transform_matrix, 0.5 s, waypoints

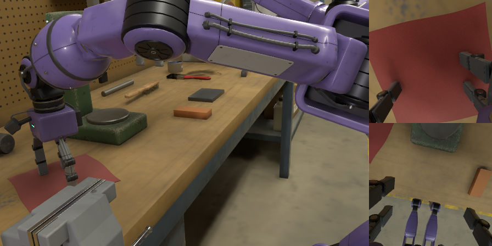R 557 34 225, 0 0 -100, 0 -100 0, 128. L 677 332 10, 0 0 -100, 88 -47 0, 110. Camera 97 872 394, 41 -85 -34, -91 -42 -5
right matrix: 1.000 0.000 0.001 0.557 0.000 -1.000 0.000 0.034 0.001 0.000 -1.000 0.225; gripper: 0.128
left matrix: 0.475 0.880 -0.002 0.677 0.880 -0.475 -0.003 0.332 -0.004 0.000 -1.000 0.010; gripper: 0.110

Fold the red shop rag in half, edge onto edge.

right matrix: 0.985 0.175 0.001 0.556 0.175 -0.985 0.001 0.036 0.001 -0.001 -1.000 0.214; gripper: 0.088
left matrix: 0.475 0.880 -0.001 0.673 0.880 -0.475 -0.004 0.330 -0.004 0.001 -1.000 0.007
